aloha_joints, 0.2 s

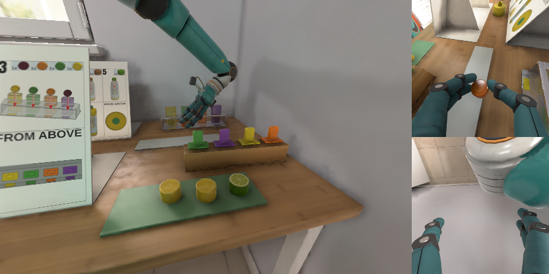R joints 161 -4 48 135 22 103 -7, 132 -310 431, 20 -9 -97, 44 90 1, 126, tips 0 -75 146, 12 74 147, -12 74 147. L joints 106 73 -116 69 -65 104 82, 388 485 69, -73 13 -67, 24 97 -8, 21, tips 0 20 145, 12 -14 145, -12 -22 147. Torso joints 410. Base. Head 52 24. Camera 157 72 213, 57 72 -41, 78 -62 0
[1.842, 1.281, -2.021, 1.202, -1.126, 1.813, 1.435, 0.17, 0.000, 0.020, 0.145, 0.012, -0.014, 0.145, -0.012, -0.022, 0.147, 2.810, -0.068, 0.843, 2.353, 0.384, 1.796, -0.116, 1.00, 0.000, -0.075, 0.146, 0.012, 0.074, 0.147, -0.012, 0.074, 0.147, 0.410, 0.000, 0.000, 0.000, 0.900, 0.418]

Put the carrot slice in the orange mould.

[1.942, 1.402, -2.003, 1.296, -1.152, 1.750, 1.653, 0.05, 0.000, 0.017, 0.144, 0.012, -0.015, 0.146, -0.012, -0.017, 0.145, 2.810, -0.068, 0.843, 2.353, 0.385, 1.796, -0.116, 1.00, 0.000, -0.075, 0.146, 0.012, 0.074, 0.147, -0.012, 0.074, 0.147, 0.410, 0.000, 0.000, 0.000, 0.900, 0.418]
